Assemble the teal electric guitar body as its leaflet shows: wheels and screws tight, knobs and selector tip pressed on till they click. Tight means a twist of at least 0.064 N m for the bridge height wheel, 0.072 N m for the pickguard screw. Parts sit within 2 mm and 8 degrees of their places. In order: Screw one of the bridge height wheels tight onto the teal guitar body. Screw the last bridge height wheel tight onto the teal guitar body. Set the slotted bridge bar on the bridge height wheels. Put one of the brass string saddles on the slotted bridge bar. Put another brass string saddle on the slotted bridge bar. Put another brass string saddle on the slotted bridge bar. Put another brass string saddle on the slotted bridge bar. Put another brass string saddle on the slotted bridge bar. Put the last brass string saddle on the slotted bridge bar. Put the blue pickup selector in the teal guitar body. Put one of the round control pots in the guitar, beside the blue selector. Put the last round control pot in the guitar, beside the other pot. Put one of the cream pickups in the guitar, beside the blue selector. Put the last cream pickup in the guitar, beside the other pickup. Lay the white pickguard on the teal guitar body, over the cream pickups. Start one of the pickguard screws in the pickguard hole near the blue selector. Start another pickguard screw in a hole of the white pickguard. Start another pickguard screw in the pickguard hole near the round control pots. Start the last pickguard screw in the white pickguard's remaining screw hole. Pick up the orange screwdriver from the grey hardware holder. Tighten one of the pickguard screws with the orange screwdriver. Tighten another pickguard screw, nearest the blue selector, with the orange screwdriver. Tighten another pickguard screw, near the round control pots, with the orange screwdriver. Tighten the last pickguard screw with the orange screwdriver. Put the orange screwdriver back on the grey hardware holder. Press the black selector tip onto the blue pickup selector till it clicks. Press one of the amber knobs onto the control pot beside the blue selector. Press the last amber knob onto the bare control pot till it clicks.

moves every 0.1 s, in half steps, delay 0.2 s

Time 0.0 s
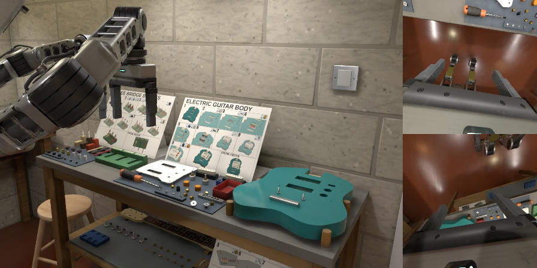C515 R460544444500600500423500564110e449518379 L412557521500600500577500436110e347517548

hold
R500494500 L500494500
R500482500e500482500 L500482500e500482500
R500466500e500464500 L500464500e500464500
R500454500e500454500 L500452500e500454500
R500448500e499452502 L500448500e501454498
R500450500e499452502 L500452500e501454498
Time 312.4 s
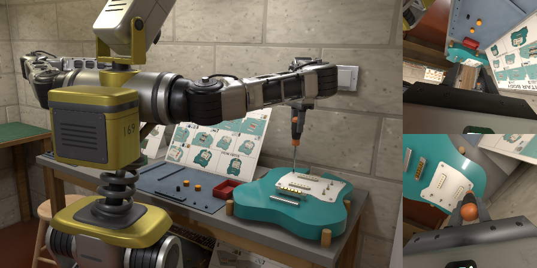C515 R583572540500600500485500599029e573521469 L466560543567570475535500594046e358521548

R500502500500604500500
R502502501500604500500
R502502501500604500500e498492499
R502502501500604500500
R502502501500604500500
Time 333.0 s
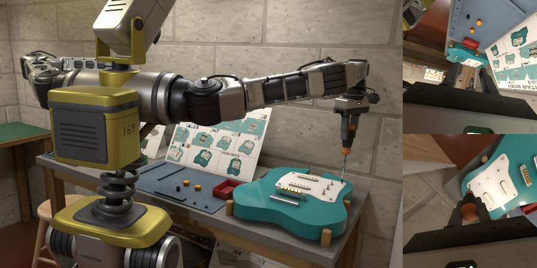C515 R618572518500600501413500451029e575520460 L466560543567570475535500594046e358521548

R500502500498522499500
R500502500498542499500
R501502498500532500500
hold
hold
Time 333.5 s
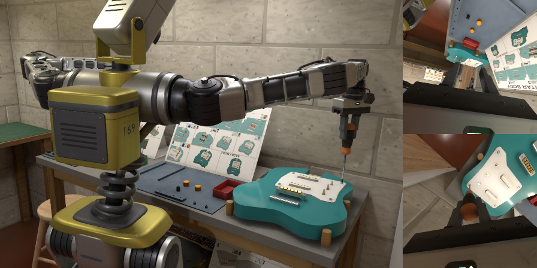C515 R618572518500600500405500468029e575520460 L466560543567570475535500594046e358521548

R502502501497502501500
hold
hold
R501494498500484500500
R499486497500464500500
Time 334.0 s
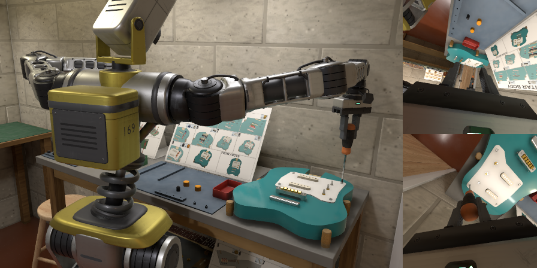C515 R618572518500600500405500470029e575520460 L466560544567570475535500594046e358521548

R497470497498440499500
R494460495500418500500
R490470489500402500500
R486488483500394500500
R483498479500392500500
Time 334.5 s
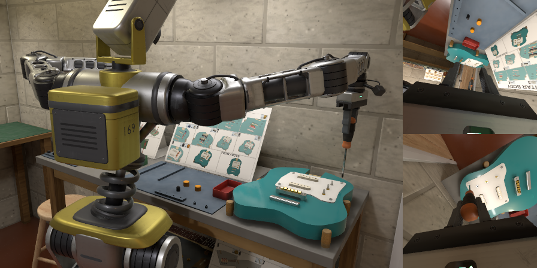C515 R617566517500600500432500426029e575518460 L466560544567570475535500594046e358521548

R484500477502392501500
R482498476501390503500
R482498476499390502500e502504468
R481500478500392500500e502504468
R482500476500392500500e502508468
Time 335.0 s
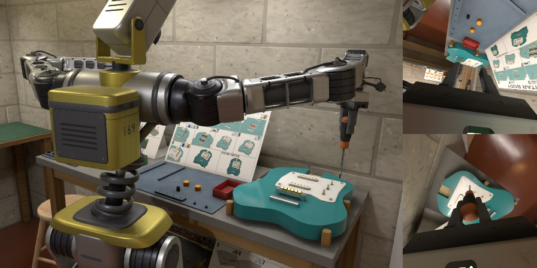C515 R612565511500600500529500404029e576520450 L467560543567570475535500594046e358521548

R482500476500392500500e501508470
R482500476500392500500e499508469
R482500476499390502500
R482498476499390502500
R482500476500392500500
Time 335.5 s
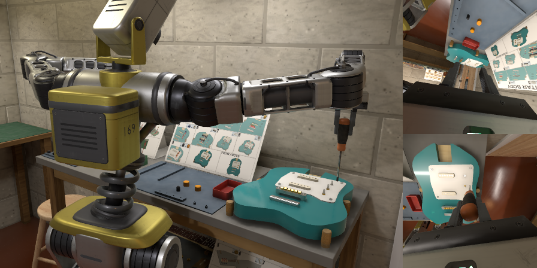C515 R607565505500600500597500475029e576522441 L467560543567570475535500594046e358521548

R482500476500392500500
R481500478499390502500
R481500478499390502500
R482500476500392500500
R484500477500392500500
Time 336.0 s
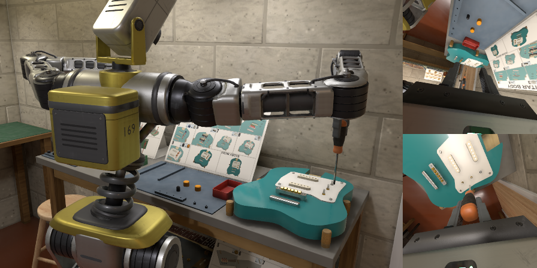C515 R602565499500600500571500571029e576526434 L467560543567570475535500594046e358521548

R482500476499392502500
R482498476499392502500
R484500477500390500500
R483504479500394500500
R486516483500418500500
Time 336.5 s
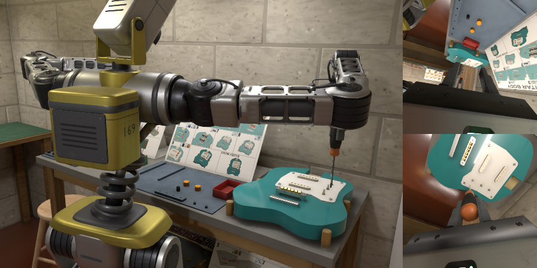C515 R598565492500600500476500597029e575529427 L467560544567570475535500594046e358521548

R490524489500444500500
R494518493499470502500
hold
hold
hold
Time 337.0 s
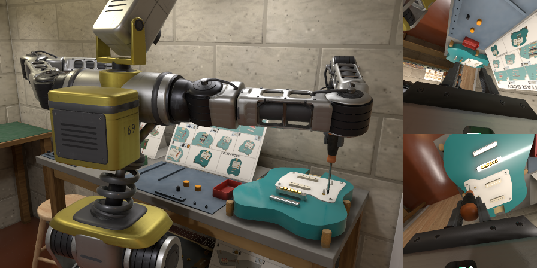C515 R595569489500600500428500569029e573532422 L467560543567570475535500594046e358521548

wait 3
R506504492
R509508484
R507510485
R502508495
R500508500
R500508500499508497500
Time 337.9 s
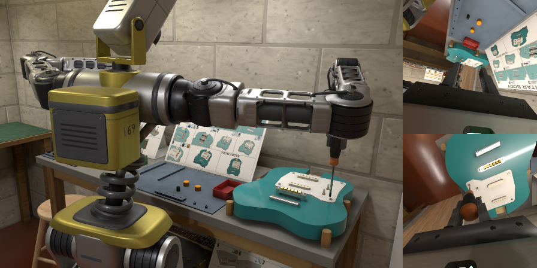C515 R596570486499600500428499569029e572533421 L467560543567570475535500594046e358521548

R500506500500546500500
R499504502500586500500
R499504502500604500500
R501504503500608500500
R502504501502610501500
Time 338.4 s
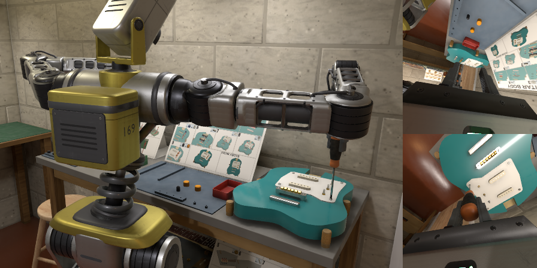C515 R596572486501600500455500589029e572533420 L466560543567570475535500594046e358521548

R502504501502610501500
R502504501500608500500
R501504503500608500500
R502504501500610500500
R502504501500610500500
